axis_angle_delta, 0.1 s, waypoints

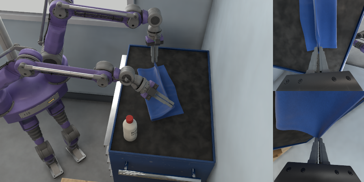R 603 444 89, 72 47 -51, -16 82 54, 3. L 344 571 82, 18 -9 -98, -43 -90 1, 4. Camera 1086 -127 1134, -48 38 -79, 62 78 0

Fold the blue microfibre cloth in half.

right position: 0.7 1.3 -1.3; rotation: 0.76 -0.11 0.64 2.8; gripper: 0.0
left position: 0.6 1.3 -1.3; rotation: 0.86 -0.47 0.20 0.6; gripper: 0.6
